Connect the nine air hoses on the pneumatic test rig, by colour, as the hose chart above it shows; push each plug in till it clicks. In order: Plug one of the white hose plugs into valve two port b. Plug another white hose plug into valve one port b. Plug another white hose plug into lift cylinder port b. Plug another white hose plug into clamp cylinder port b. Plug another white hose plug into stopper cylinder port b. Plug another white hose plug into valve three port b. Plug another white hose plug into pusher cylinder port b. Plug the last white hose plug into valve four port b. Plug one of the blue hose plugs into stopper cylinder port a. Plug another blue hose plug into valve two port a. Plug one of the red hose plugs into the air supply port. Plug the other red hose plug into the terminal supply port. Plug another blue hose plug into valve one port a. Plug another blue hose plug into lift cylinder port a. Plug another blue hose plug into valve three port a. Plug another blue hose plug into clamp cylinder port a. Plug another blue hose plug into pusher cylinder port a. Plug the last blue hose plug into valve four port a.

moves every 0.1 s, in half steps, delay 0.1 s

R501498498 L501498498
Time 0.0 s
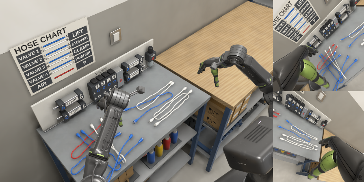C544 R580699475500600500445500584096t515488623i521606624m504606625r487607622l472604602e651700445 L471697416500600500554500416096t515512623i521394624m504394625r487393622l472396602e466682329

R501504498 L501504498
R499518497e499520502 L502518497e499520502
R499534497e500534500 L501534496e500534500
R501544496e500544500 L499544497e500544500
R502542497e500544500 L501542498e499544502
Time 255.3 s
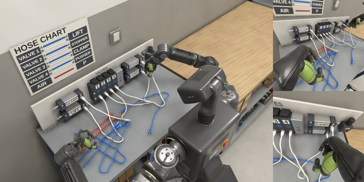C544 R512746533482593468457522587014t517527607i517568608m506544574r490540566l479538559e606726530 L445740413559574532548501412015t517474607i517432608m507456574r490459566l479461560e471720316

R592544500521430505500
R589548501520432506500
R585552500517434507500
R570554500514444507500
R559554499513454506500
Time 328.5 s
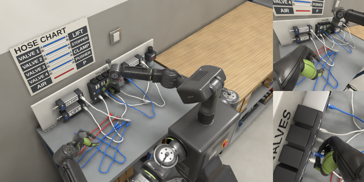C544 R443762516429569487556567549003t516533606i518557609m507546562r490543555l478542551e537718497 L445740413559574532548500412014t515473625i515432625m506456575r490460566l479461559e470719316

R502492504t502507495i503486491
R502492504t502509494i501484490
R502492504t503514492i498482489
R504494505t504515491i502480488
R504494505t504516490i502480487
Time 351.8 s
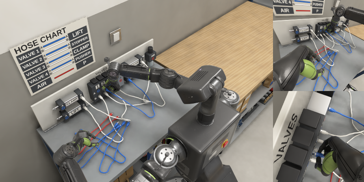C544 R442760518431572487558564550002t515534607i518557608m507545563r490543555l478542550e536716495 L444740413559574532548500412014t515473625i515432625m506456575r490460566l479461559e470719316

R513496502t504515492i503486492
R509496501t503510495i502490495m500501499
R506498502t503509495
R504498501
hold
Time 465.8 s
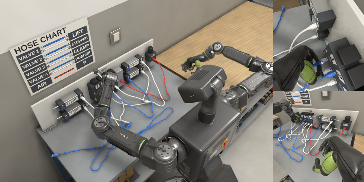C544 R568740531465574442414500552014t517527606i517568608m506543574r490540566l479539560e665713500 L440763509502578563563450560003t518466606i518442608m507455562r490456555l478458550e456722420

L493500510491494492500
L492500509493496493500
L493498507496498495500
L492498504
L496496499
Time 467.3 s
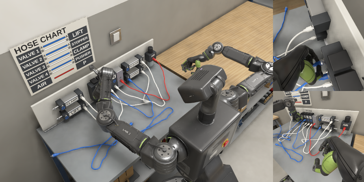C544 R568740531465574442414500552014t517527606i517568608m506543574r490540566l479539560e665713500 L437761512504581558558450565002t517466606i518443608m507455562r490456556l478458551e461719426

L498490499
L497492501
L497494501
hold
hold
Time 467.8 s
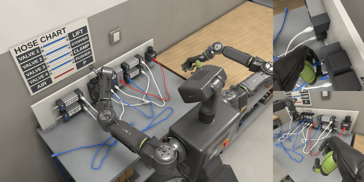C544 R568740531465574442414500552014t517527606i517568608m506543574r490540566l479539560e665713500 L437761512504581558558450565002t517466606i518443608m507455562r490456556l478458551e461719426

L497494505
L495492507
L493490510
L492488512
L490488515
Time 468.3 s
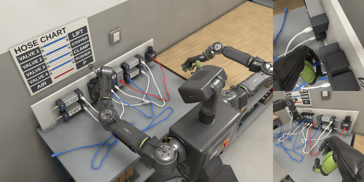C544 R568740531465574443414500552014t517527606i517568608m506543574r490540566l479539560e665713501 L436760513504581558557450565002t516466606i518442608m507455562r490456556l478458551e463718428

L487488515502500501500
L490490515
L492494512
hold
L493494510
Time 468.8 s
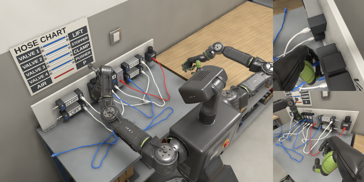C544 R568740531465574443414500552014t517527606i517568608m506543574r490540566l479539560e665713501 L435760514504581558557450566002t514465605i518442608m507455562r490456556l478458551e465718430

hold
hold
hold
hold
L498494503505498503500
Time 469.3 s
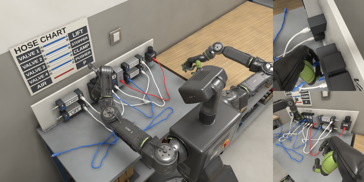C544 R568740531465574443414500552014t517527606i517568608m506543574r490540566l479539560e665713500 L435760514504581558557450566001t514465605i518442608m507455562r490456556l478458551e464718430

L502496497509496508500
L503496495508496510500
L505496493507494507500
L505496493507496505500
hold
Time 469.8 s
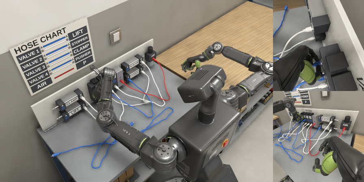C544 R568740531465574442414500552014t517527606i517568608m506543574r490540566l479539560e665713500 L435761514496577564557450565002t516465606i518442608m507455562r490456556l478458551e460720425

Lt504483490i504518489
hold
Lt504483491
Lt503488494i503512493m500501503r500501501l500501501
Lt501499499i500500498m500502507r500503505l500501503
Lt501507500i498492499m500501507r500502506l501503506
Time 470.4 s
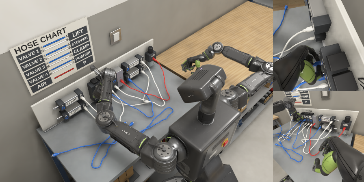C544 R568740531465574442414500552014t517527606i517568608m506543574r490540566l479539560e665713500 L436761513496577563557450565002t518466606i524441609m507456565r490458558l478459552e460720425

Lt500507499i494490498m500501508l501502507
Lt500508500i496491499m499500506r500500502
Lt500504501i498496500r500500502
hold
Li500501500m500499502r500500502l500500501
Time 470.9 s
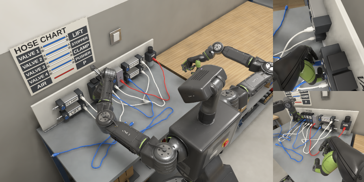C544 R568740531465574442414500552014t517527606i517568608m506543574r490540566l479539560e665713500 L436760514496577564557450565015t517474606i517431607m506457573r490459563l479461559e460720425

L498500499i500501500r500500502
L498498499t500499500
L502494494r500501501
L503488488r500501501
L507472478e487484484
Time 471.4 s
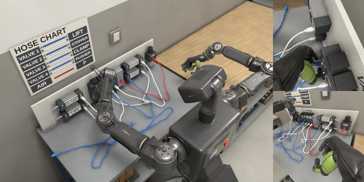C544 R568740531465574442414500552014t517527606i517568608m506543574r490540566l479539560e665713500 L436759513495577564557450565015t517474607i517432607m506456575r490460565l479461560e459720424

L511456469500500500500e482476480
L508440460497498501500m500500499e484472477
L502428455494496501500e488464482
L490426447492492502500
L475434437487488501500
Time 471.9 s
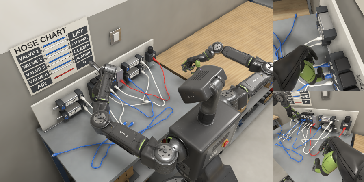C544 R568740531465574442414500552014t517527606i517568608m506543574r490540566l479539560e665713500 L436743502492579561556453569014t517473607i517432607m506456574r490460566l479461560e455711417

L467456424484486499500
L460474414481484499500e483476461
L457486407480482501500e481468453
L454492401477480501500e483460450
L454496401478480500500e487454448
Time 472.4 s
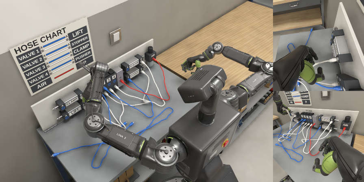C544 R568740531465574442414500552014t517527606i517568608m506543574r490540566l479539560e665713500 L425737478484588544544467584014t517473607i517432607m506456574r490460566l479461560e450703406

L452500400478480497500e492454448
L453504402479480495500e496458453
L455514403479480495500e498464457
L456530409481482496500e499472463
L458544413482484495500e499482470
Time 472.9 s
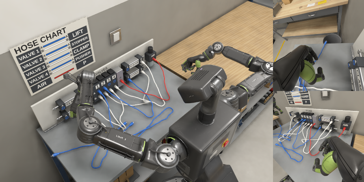C544 R568740531465574442414500552014t517527606i517568608m506543574r490540566l479539560e665713500 L413741451481595523526483595014t517473607i517432607m506456574r490460566l479461560e449692392

L458556416483484493500e494504474
L461562420483484493500
L464572425485484494500
L469574435486486495500
L473572447489490498500
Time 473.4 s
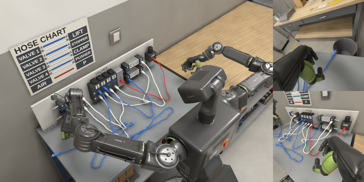C544 R568740531465574442414500552014t517527606i517568608m506543574r490540566l479539560e665713500 L403759430484599505511496599014t517473607i517432607m506456574r490460566l479461560e446699386

L481566460492494497500
L491546474497496498500
L496526485498498499500e498508503
L499510494
hold
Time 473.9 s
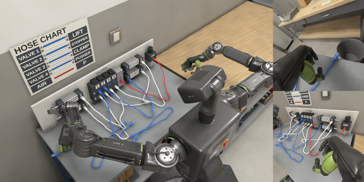C544 R568740531465574442414500552014t517527606i517568608m506543574r490540566l479539560e665713500 L400771424486599501508500600014t517473607i517432607m506456574r490460566l479461560e445704386

hold
hold
L495506497500498500500t500499500i500501500
L486516495500496500500t500498499i500502499m500500499r500500499l500500499
L478530497500494500500t500498500i500503500m500500501r499500500l501500500
L471540497500492500500t500498499m500500499l500500499
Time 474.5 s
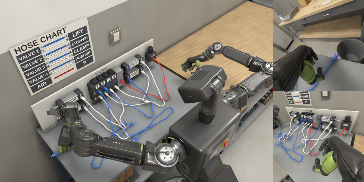C544 R568740531465574442414500552014t517527606i517568608m506543574r490540566l479539560e665713500 L398773424486599501506500600013t518472606i517433607m506456573r490460565l479461559e445707388

L471542497502492501500t500497499i500503499m500500497r500500497l500499498
L475538497502494501500t500501500i500501500m500500501r500500501l500499500
L485534497t500498499i500503499m500500499r500500499l500500499
L497528498t500501500i500500501m500500502r500500502l500500501
L499520497t500498499i500503499m500500499r500499499l500500499
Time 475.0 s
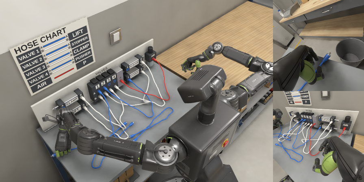C544 R568740531465574442414500552014t517527606i517568608m506543574r490540566l479539560e665713500 L392785423486599500500500600009t518470605i518436607m506457573r490460565l478461558e445715394

L501512498t500501501i500499501m500500502r500500501l501500501
hold
L501500498t500496501i500504501
hold
hold
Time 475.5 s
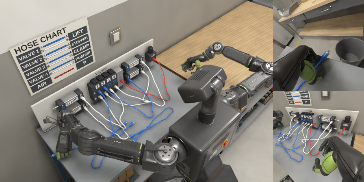C544 R568740531465574442414500552014t517527606i517568608m506543574r490540566l479539560e665713500 L392787424486599500501500600006t518468606i518438608m506457574r490460566l479461559e445715394

Lt500497500i501505500
Li501505500
hold
Lt500503500i500505500
hold
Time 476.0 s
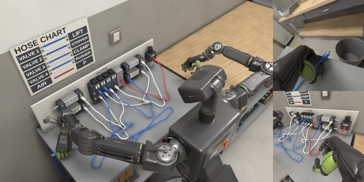C544 R568740531465574442414500552014t517527606i517568608m506543574r490540566l479539560e665713500 L392787424486599500500500600000t517465606i519444608m506457574r490460566l479461559e445715394

Li500505500
Li501504500
Li501504499
L504498501500510500500i501504499
L509492504500524500500t500499500i500501500
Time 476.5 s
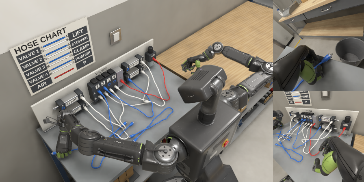C544 R568740531465574442414500552014t517527606i517568608m506543574r490540566l479539560e665713500 L392787424486599500501500600000t518468606i520449608m506457574r490460566l479461559e445715393

L518488510500544500500t500496499i500503498m500500498r500500498l500500499e493470464
L524488511500560500500m500500497r500500497l500500497
L527494514500572500500m500500497e493482439
L524498514500574500500t500497499i501504498m500500497r500500497e495492436
L517502514500572500500t500496498i501505497m500500497r500500497l501499498e498494443
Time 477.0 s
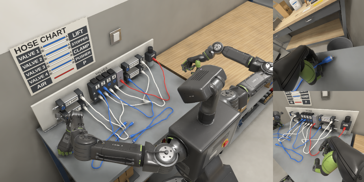C544 R568740531465574442414500552014t517527606i517568608m506543574r490540566l479539560e665713500 L398785427488599507551500586000t517466606i519448608m506457571r490460563l479461557e444709379

L514506512500568500500m500500497l501499498e500494447
L512506508501552498500i501506497m500500497r500500497l500499498e500506454
L508502503501532498500m500500497r500499498l500500498e500514468
L503502499t501497499i501505498l500499498e501508481
L501500498502504501500i501504498r500498499l500500499e500506493
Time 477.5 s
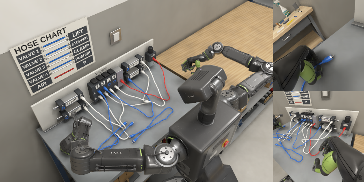C544 R568740531465574442414500552014t517527606i517568608m506543574r490540566l479539560e665713500 L401787430493599511585500553000t517466606i519449608m506456567r490460559l479460554e444710369

Lt500498499m500500501r500499500l500500501
Lr500500501
hold
Lr500500501
Lt500500499i499499498m500500502r500500502l501500501
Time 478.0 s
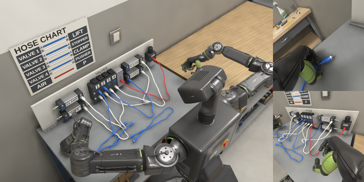C544 R568740531465574442414500552014t517527606i517568608m506543574r490540566l479539560e665713501 L401786430492599512585500553000t517466607i520448609m506456567r490459560l478460554e444711369

Lt500504500i498491499m500500505r500501504l500500502
Lt500508501i498485499m500500506r500501505l500500503
Lt500508502i498486500m500500505r500501505
Lr500500502
Lt500503500i500497500r500500501l500500501
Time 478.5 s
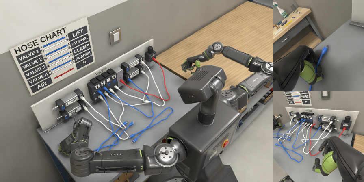C544 R568740531465574442414500552014t517527606i517568608m506543574r490540566l479539560e665713501 L400786430492599512585500553012t517472607i517434608m506457574r490460566l478460557e444711369

Lt500503499l501501502
Lt499502499
hold
Lt500499500
L501488498
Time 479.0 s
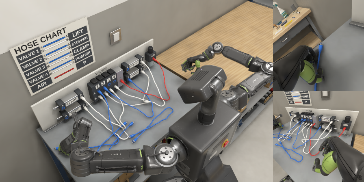C544 R568740531465574442414500552014t517527606i517568608m506543574r490540566l479539560e665713500 L401787430493599512585500553016t517475606i518432608m506457574r490460566l479461559e444711369

L501476498502498501500t500497499i500503499m500500499r500500499l500500499
L501464498505490506500t500499500i499500500m499500500r499500500l500500501
L503460499512478511500
L502464504521464519500i500499501m500500501r500500501
L502472508528456526500
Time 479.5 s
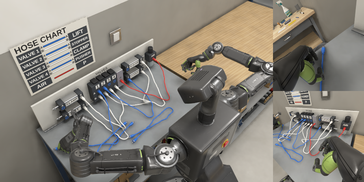C544 R568740531465574442414500552014t517527606i517568608m506543574r490540566l479539560e665713501 L400779431485597517578501562014t517473606i517432608m506457574r490460566l479461560e444709368

L502482508526462523500e499498516
L502488504519472515500
L502492501509484508500
hold
hold
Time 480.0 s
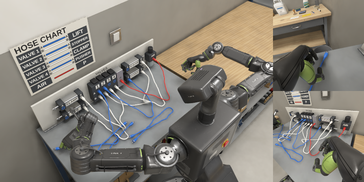C544 R568740531465574442414500552014t517527606i517568608m506543574r490540566l479539560e665713500 L400775433464590526559500581014t517473606i517433608m506457575r490460567l479461560e444709371

hold
L494502498502492497500
L485506497506480495500
L475510495510464492500
L466514493512452489500
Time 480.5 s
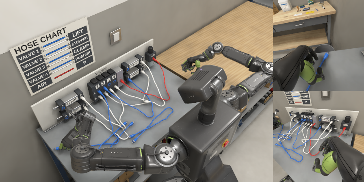C544 R568740531465574442414500552014t517527606i517568608m506543574r490540566l479539560e665713500 L397777432464590524546495589014t517473606i517433608m506457575r490460567l479461560e443710374

L461518493513444487500
L461518493516444487500
L461516493515446489500
L464516492512452489500e504518551
L477518494509468494500e506514538
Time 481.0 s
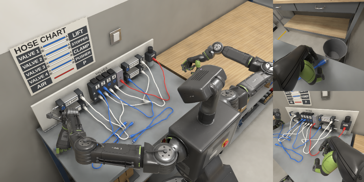C544 R568740531465574443414500552014t517527606i517568608m506543574r490540566l479539560e665713500 L386782431464592518496480598014t517473606i517433608m506457575r490460567l479461560e444716387

L489520495504484498500e504512522
L498516496501494498500
L499508497t500495500i500505500
hold
L500504500i500505500
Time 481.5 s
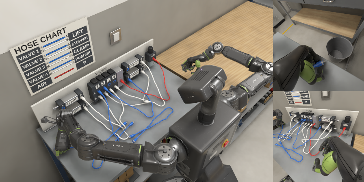C544 R568740531465574443414500552014t517527606i517568608m506543574r490540566l479539560e665713500 L385785430464592516488478597009t517470606i518436608m506457575r490460567l479461560e444718390

Li500505500
Lt500499500i500505500
Lt500499500i500505500
Lt500497500i500505500
Lt500499500i500501500
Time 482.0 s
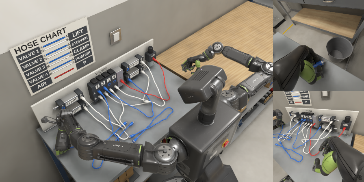C544 R568740531465574442414500552014t517527606i517568608m506543574r490540566l479539560e665713501 L385786430464592516488478597004t517468607i518441608m506457575r490460567l479461560e445718391

Lt501495497i501505497m500500498r500500498l500500499
Lt502488493i503511492m500500497r500500497l500500497
Lt502483491i503516490m500500497
Lt502484491m500500497r500500497l501500497
Lt502483491i501517490m500500497r500500497l501499498
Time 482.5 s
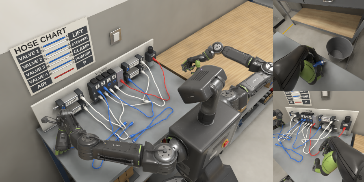C544 R568740531465574442414500552014t517527606i517568608m506543574r490540566l479539560e665713500 L385786431464592516488478597002t517466606i520442608m506457571r490460563l479461557e445719391

Lm500500497r500500497l501499498
Lm500500497r500500497l500500498
Lm500500497r500500497l500500498
L501500498
L501494498m500500497r500499497l500499498
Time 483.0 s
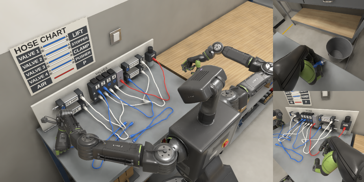C544 R568740531465574442414500552014t517527606i517568608m506543574r490540566l479539560e665713500 L385786430464592516488478597002t518466606i518442608m506456567r490460559l479460554e445718391

L501484498
L499470497t502485492i503515490m500500497l500499498
L499460497t501490495i502511493m500499498r499499498l500499498
L501464498t501493497i502508495m500499498
L501474498m500499499r499499499
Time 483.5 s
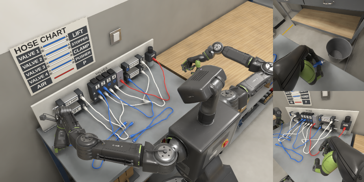C544 R568740531465574442414500552014t517527606i517568608m506543574r490540566l479539560e665713500 L385779431464592517488478597002t518466606i518442608m506456563r490459556l478458551e444715389

Lr500498500
hold
hold
hold
L505496503498508503500
L511494512493518507500
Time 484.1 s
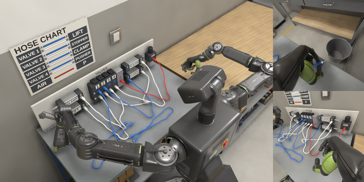C544 R568740531465574442414500552014t517527606i517568608m506543574r490540566l479539560e665713500 L385777431464592517489478597003t518466606i520442608m506455563r490457556l478458551e444714389

L521490526485538511500
L532484541480556515500
L539472556490564515500t501492496i501509494e500468483
L541464567506566509500t501490495i501511493
L538466575525560493500t501488494i501513492
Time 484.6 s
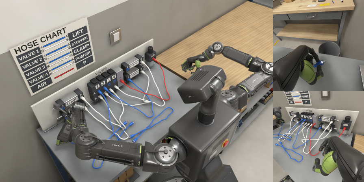C544 R568740531465574442414500552014t517527606i517568608m506543574r490540566l479539560e665713500 L392772443462589525535489593003t518466606i519442608m506455563r490457556l478458551e444709385

L535476580535554480500t501487493i502514491
L523498576533546477500t501488494i501513492
L512522564527534478500t503486492i498514490
L496532548517520485500t503485491i501515489
L485528533509510494500t503483490i503516488
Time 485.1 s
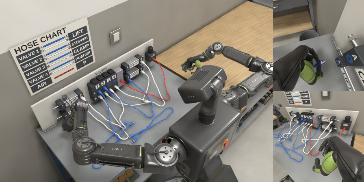C544 R568740531465574442414500552014t517527606i517568608m506543574r490540566l479539560e665713500 L400772464493582557565460565003t518466607i518443608m506455563r490457556l478458551e444712382

L485518519
L492508509501500498500
L496502502t502485492i503515490
Lt501490495i501511493r500499499
Lt501493496i501508495
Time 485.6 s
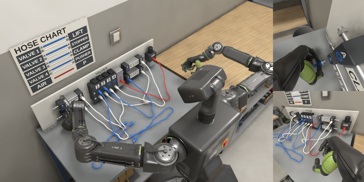C544 R568740531465574442414500552014t517527606i517568608m506543574r490540566l479539560e665713500 L397776468496581559566458562003t518466607i518443608m506455563r490457556l478458551e444714385

hold
hold
L496500499497504498500
L492504504492510494500
L491504506491512492500
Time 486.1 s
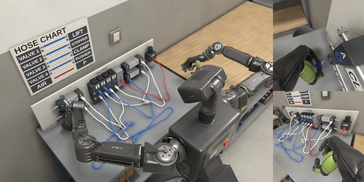C544 R568740531465574442414500552014t517527606i517568608m506543574r490540566l479539560e665713500 L396776468499582558567458561003t518466606i518442608m506455563r490456555l478458551e444715388

L493504507493512493500
L494502505495506497500
L495500504e504494519
L496496499
L497490498
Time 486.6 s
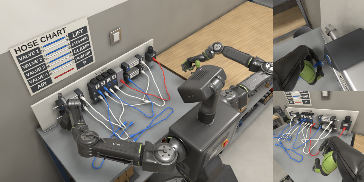C544 R568740531465574442414500552014t517527606i517568608m506543574r490540566l479539560e665713500 L395777470506585553569458559003t518466606i518442608m506455563r490456555l478458551e445714392

L497490501t501491496i502510494
L497492501t501489495i503512493
L497492501t501488493i503513491
L497490501t502486493i502515490
L501488503t503484491i498516488
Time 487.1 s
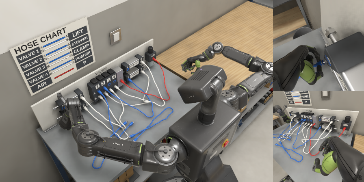C544 R568740531465574442414500552014t517527606i517568608m506543574r490540566l479539560e665713500 L394776470506584553569458559002t516466606i522443608m506455563r490456555l478458551e445714393

L499490497500500500500t504483490
L498492496
L497492498
L498492499
L497490498
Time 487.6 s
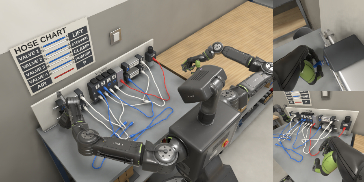C544 R568740531465574442414500552014t517527606i517568608m506543574r490540566l479539560e665713500 L394775470506585553569458559002t517466607i519443608m506455563r490456555l478458551e445713393

hold
L494494498
hold
hold
hold
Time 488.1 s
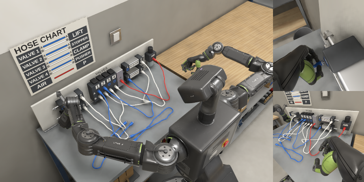C544 R568740531465574442414500552014t517527606i517568608m506543574r490540566l479539560e665713500 L394774470506585553569458559002t517466607i519443608m506455563r490456555l478458551e445713393

L494494501
L494492505
L493490507
L489488509
L487488513
